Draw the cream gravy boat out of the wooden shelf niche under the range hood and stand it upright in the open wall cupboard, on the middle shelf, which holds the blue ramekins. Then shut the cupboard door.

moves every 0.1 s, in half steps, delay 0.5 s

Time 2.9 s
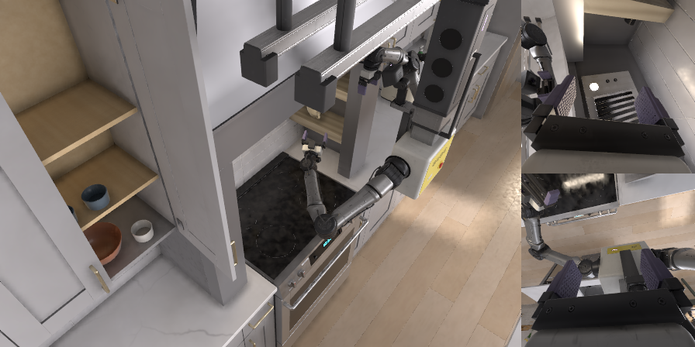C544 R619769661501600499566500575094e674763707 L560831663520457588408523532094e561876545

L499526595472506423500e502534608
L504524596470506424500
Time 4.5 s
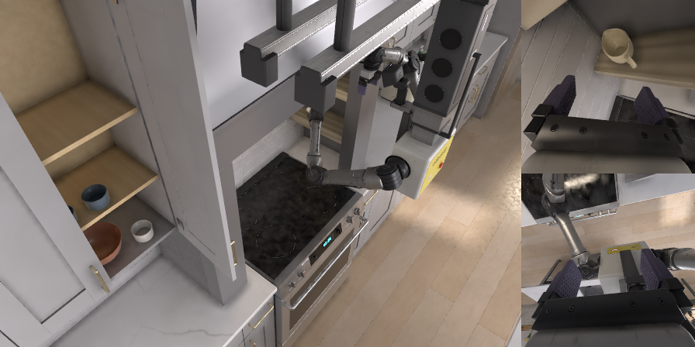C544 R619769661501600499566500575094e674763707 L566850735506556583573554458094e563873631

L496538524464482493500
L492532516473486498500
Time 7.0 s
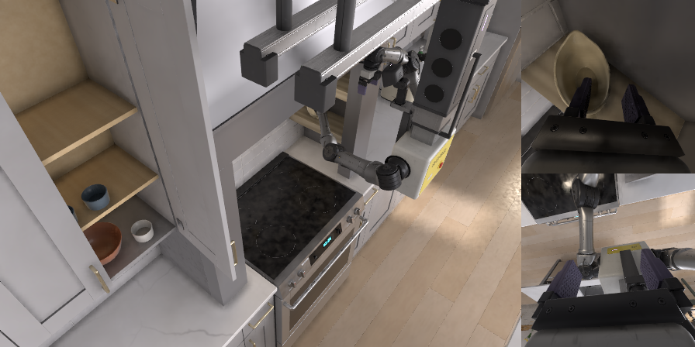C544 R619769661501600499566500575094e674763707 L583872772516560578598500479050e588868660

L498502501
L500500500
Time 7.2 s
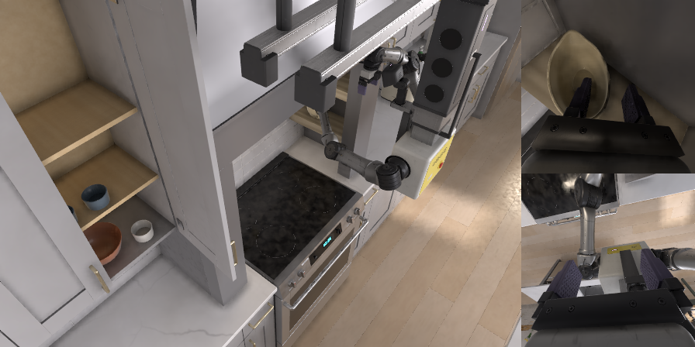C544 R619769661501600499566500575094e674763707 L584875776515563577598501480050e592864664

hold
hold
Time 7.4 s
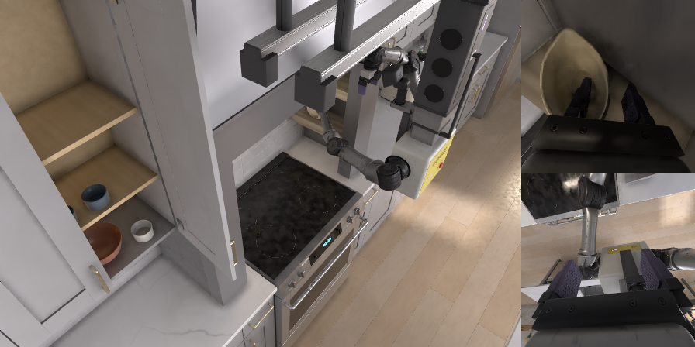C544 R619769661501600499566500575094e674763707 L584877778515565574598500480050e594861666

L499500498500500500460
L500500500500500500460
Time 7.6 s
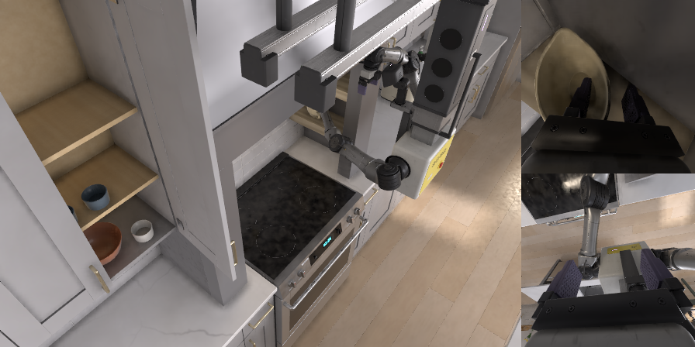C544 R619769661501600499566500575094e674763707 L585878779515566573598501479050e596859667

L500500500500500500460
L500500500500500500460
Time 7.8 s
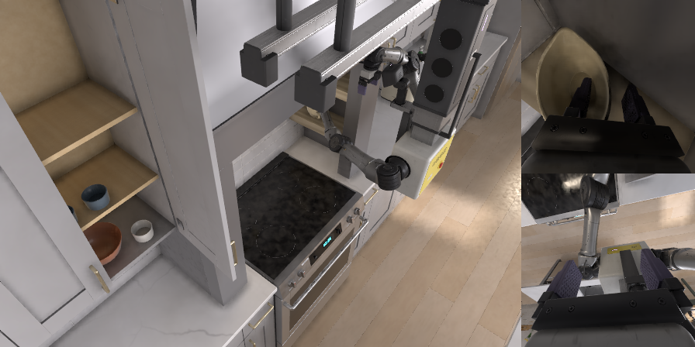C544 R619769661501600499566500575094e674763707 L585878779515566573598501480050e596859667

L500500500500500500464
hold
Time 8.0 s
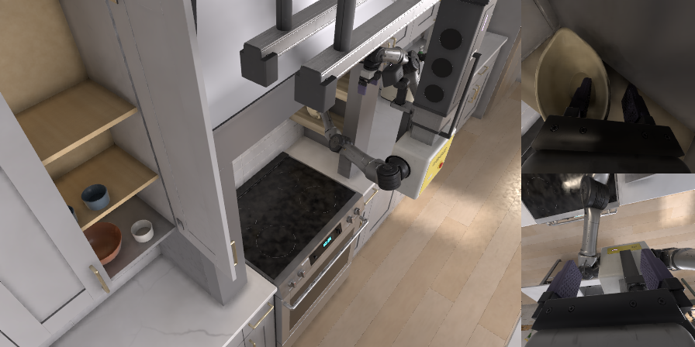C544 R619769661501600499566500575094e674763707 L585878779515566573598501480050e596859667

hold
hold
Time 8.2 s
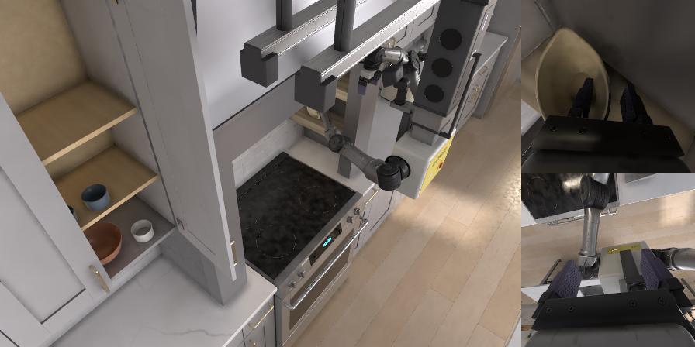C544 R619769661501600499566500575094e674763707 L585878779515566573598501480036e596859667

L498496497
L490482485
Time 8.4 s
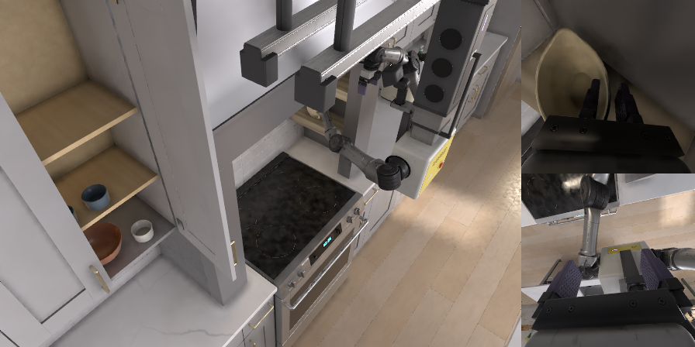C544 R619769661501600499566500575094e674763707 L585878779515566573598501480018e596859667

L477470467
L458470441
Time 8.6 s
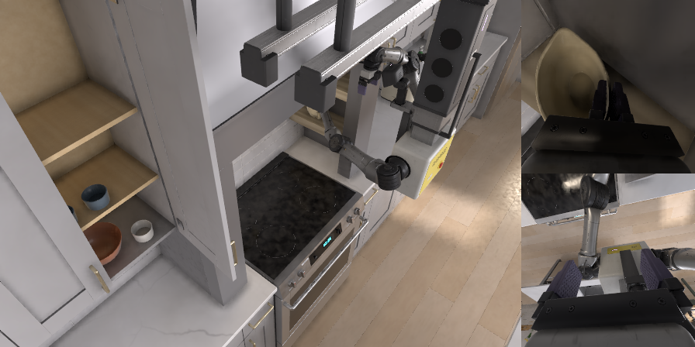C544 R619769661501600499566500575094e674763707 L585878779515566573598501480009e596859667

L446482415
L442492401
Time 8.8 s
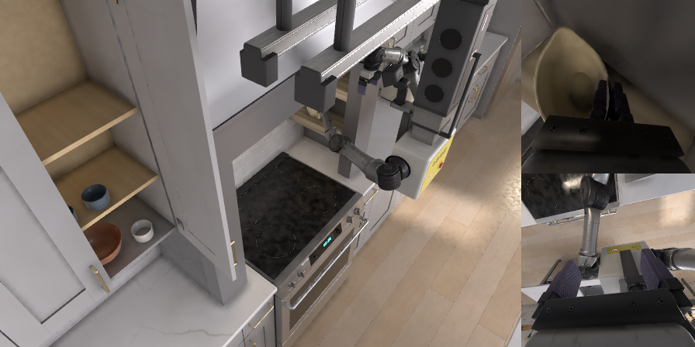C544 R619769661501600499566500575094e674763707 L585878779515566573598501480009e596859667

L443496399
L454504396500504500500
